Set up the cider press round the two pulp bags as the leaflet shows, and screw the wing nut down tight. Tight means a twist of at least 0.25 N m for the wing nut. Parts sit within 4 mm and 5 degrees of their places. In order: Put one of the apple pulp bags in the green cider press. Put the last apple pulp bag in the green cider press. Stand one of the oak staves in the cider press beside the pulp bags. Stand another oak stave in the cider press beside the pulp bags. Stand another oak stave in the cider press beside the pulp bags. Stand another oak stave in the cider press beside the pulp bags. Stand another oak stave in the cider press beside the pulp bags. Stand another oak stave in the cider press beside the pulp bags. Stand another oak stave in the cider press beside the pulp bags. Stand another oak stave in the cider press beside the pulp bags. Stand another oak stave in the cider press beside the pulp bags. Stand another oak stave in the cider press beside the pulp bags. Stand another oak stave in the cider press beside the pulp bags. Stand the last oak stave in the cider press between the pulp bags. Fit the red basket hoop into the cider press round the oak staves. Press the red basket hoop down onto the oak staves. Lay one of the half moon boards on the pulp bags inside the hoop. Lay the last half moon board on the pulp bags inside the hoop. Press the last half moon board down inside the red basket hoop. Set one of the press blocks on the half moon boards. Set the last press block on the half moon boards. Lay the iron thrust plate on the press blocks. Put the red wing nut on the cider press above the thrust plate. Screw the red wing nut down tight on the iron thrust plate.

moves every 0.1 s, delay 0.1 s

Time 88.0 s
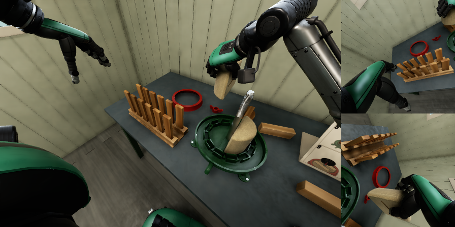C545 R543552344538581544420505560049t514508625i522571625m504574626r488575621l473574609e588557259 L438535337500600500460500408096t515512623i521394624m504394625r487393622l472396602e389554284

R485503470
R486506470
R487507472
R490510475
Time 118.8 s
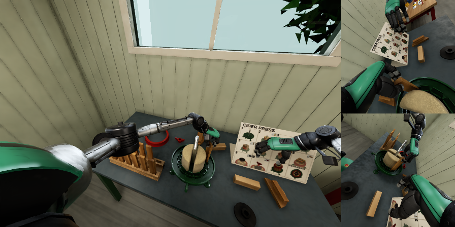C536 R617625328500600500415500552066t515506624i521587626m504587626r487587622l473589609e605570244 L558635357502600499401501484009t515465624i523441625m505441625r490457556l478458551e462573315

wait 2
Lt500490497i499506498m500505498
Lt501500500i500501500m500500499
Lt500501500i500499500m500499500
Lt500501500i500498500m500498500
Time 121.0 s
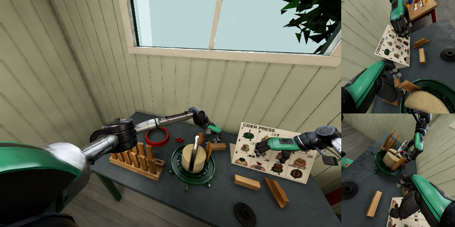C536 R617625328500600500415500552066t515506624i521587626m504587626r487587622l473589609e605570244 L558627357502600499401502484036t514479624i523428625m507427625r490460566l479461559e460570317

hold
L498493511500497500500
L495487522500493500500
L490488530500491500500
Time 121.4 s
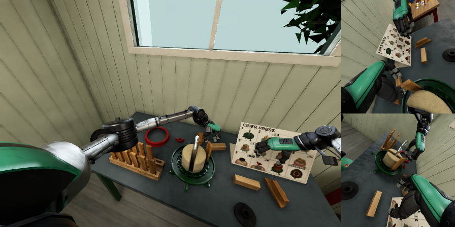C536 R617625328500600500415500552066t515506624i521587626m504587626r487587622l473589609e605570244 L558625361502600499402502481036t514479624i523428625m507427625r490460566l479461560e460569317

L483493534500489501500
L475496531500488501500
L468498525500488500500e479495504
L462499517500488500500
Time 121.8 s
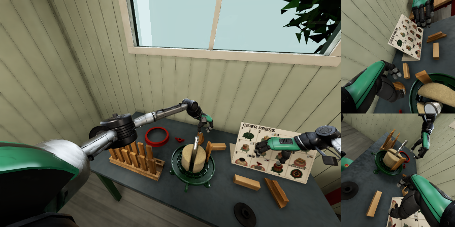C536 R617625328500600500415500552066t515506624i521587626m504587626r487587622l473589609e605570244 L549622374501600499406501465036t514479624i523428625m507427625r490460566l479461560e459566318

L459500511500487500500
L456502504500487500500
L456502499500488501500
L457503495500488501500
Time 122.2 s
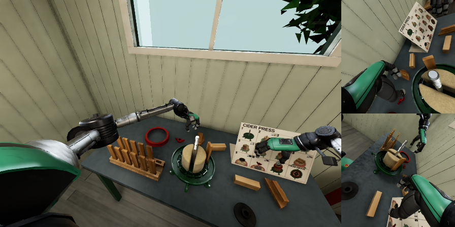C536 R617625328500600500415500552066t515506624i521587626m504587626r487587622l473589609e605570244 L531623379502600499415501447036t514479624i523428625m507427625r490460566l479461560e444566319

L459504493500488500500
L458505492500488500500
L457505492500488501500
L457505492499488501500e465492487
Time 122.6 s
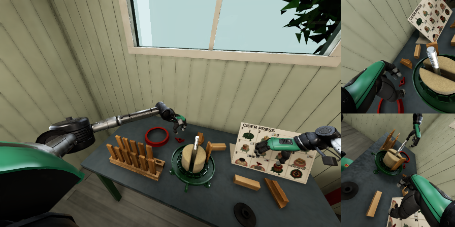C536 R617625328500600500415500552066t515506624i521587626m504587626r487587622l473589609e605570244 L512624376501600500426501432036t514479624i523428625m507427625r490460566l479461560e425566314

L458504492499489501500
L458504492499489501500
L457504493500488500500
L457506493500488500500
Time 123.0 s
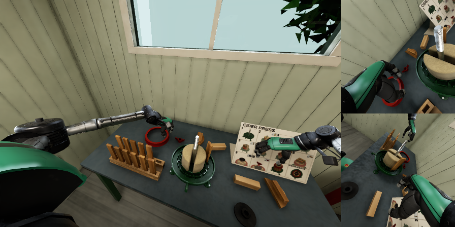C536 R617625328500600500415500552066t515506624i521587626m504587626r487587622l473589609e605570244 L494626373501600500440500420036t514479624i523428625m507427625r490460566l479461560e410562308

L459508492500488501500
L460514492499488501500
L462519493499488500500
L469521494500490500500
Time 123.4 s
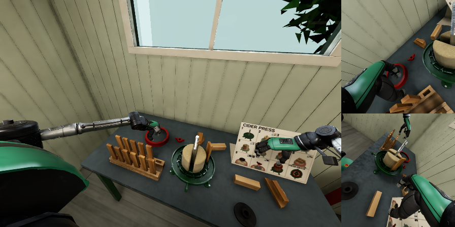C536 R618625328500600500415500552066t515506624i521587626m504587626r487587622l473589609e605570244 L475631370500600500455500411036t514479624i523428625m507427625r490460566l479461560e399558301

L477521495500493501500
L487523497500496501500
L495524499
L499524500
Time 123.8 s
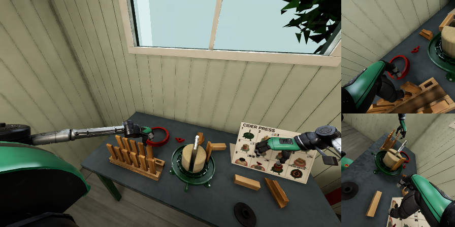C536 R617625328500600500415500552066t515506624i521587626m504587626r487587622l473589609e605570244 L467641368500600500464500407036t514479624i523428625m507427625r490460566l479461560e396558297

L500523500
L500518499
L500512499
hold
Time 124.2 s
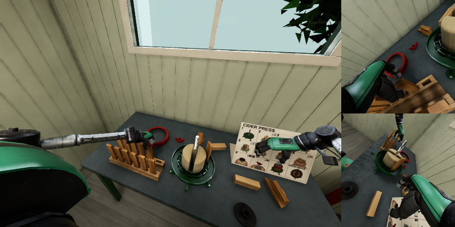C536 R617625328500600500415500552066t515506624i521587626m504587626r487587622l473589609e605570244 L467650368500600500464500407036t514479624i523428625m507427625r490460566l479461560e398562297

hold
hold
L500500500t501494500i501505500m500505500
hold
Li500505500m500505500
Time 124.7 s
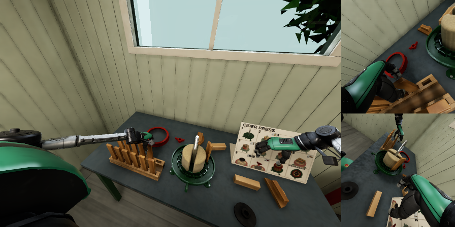C536 R617625328500600500415500552066t515506624i521587626m504587626r487587622l473589609e605570244 L467650368500600500464500407034t515477625i523429625m507428625r490460566l479461560e399563298

Lt500495500i500506500m500505500
Lt500496500i500505500m500505500
Lt500496500i500506500m500505500
Lt500496500i500506500m500505500
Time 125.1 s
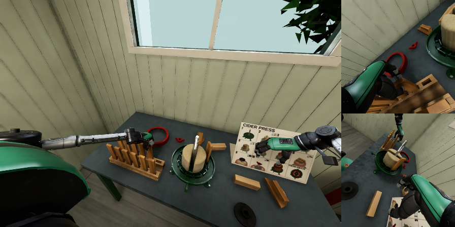C536 R617625328500600500415500552066t515506624i521587626m504587626r487587622l473589609e605570244 L467651368500600500464500407020t515471625i524436626m507436625r490460566l479461560e399563298

Lt500495500i500506500m500505500
Lt500495500i500506500m500505500
Lt499500500i500501500m500505500
Lt500494498i499504498m499502499
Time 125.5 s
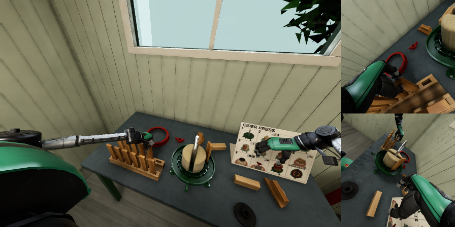C536 R617625328500600500415500552066t515506624i521587626m504587626r487587622l473589609e605570244 L467650368500600500464500407012t515468625i524442626m507441626r490460566l479461560e399563298

Lt501485495i498507497m499504497r500500497l500500498
Lt502477491i498510496m499507495
Lt503477491i498511496m500509495r500500497l501500497
Lt503478492r500500497
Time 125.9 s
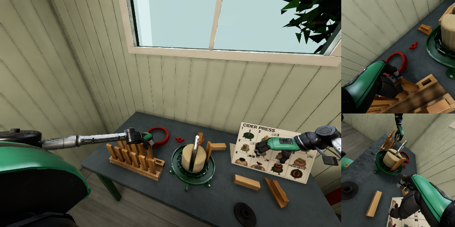C536 R617625328500600500415500552066t515506624i521587626m504587626r487587622l473589609e605570244 L467651368500600500464500407009t515466624i524443625m506442625r490460564l479461558e399563297

L500495500r500500497l501499497
L500487500r500500497
L500478500r500500497l500500498
L500472499r500499497l500500498
